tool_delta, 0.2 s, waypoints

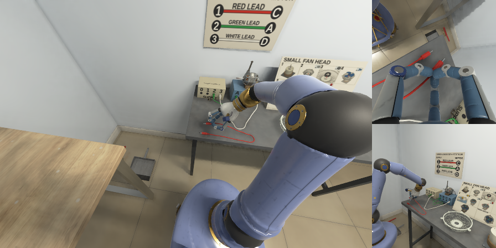R 129 480 411, -61 79 4, -34 -31 89, 2, tips 0 -11 132, 5 2 129, -8 6 133. Base. Camera 1350, 0 76 64, 100 0 0

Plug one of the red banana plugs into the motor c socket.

R503502494499500501498t500503498i498499499m505495496 B500500500
